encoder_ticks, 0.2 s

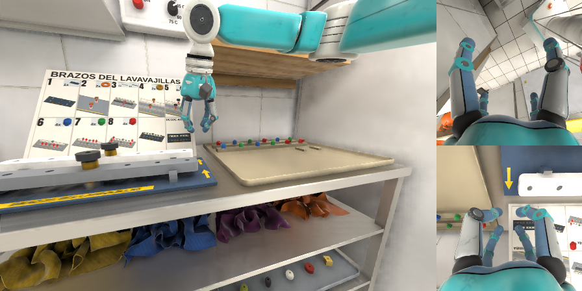R joints 95 62 -74 108 84 -88 40, 511 -228 105, 33 -10 -94, 85 46 25, 35, tips 0 -24 123, 24 0 123, 0 24 123, -24 0 123. L joints 82 100 -55 136 -63 93 -32, 296 340 127, 0 0 -100, 0 -100 0, 126, tips 0 73 123, 73 0 123, 0 -73 123, -73 0 123. Torso joints 366. Base. Head -34 12. Camera 155 -53 131, 81 -55 -20, -56 -83 0
3129,2752,1208,3273,3000,1043,2503,35,0,-24,123,24,0,123,0,24,123,-24,0,123,2980,3190,1424,3595,1326,3108,1680,126,0,73,123,73,0,123,0,-73,123,-73,0,123,366,0,0,2048,1658,2180

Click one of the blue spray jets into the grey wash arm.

3132,2752,1200,3265,2995,1025,2523,35,0,-24,124,24,0,124,0,24,124,-24,0,123,2980,3190,1424,3595,1326,3108,1680,126,0,73,123,73,0,123,0,-73,123,-73,0,123,366,0,0,2048,1658,2180
